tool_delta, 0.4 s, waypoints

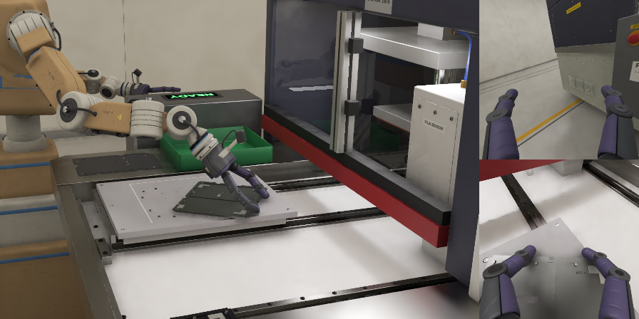R 49 525 1363, 72 67 -19, -25 -1 -97, 72, tips 0 -45 146, 0 44 146. L -245 534 2422, 96 7 -26, -27 14 -95, 126, tips 0 75 146, 0 -74 147. Camera 1340, 0 30 95, 100 -1 0

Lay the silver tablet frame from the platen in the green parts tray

R479516477490496510501i500501500 L500500500
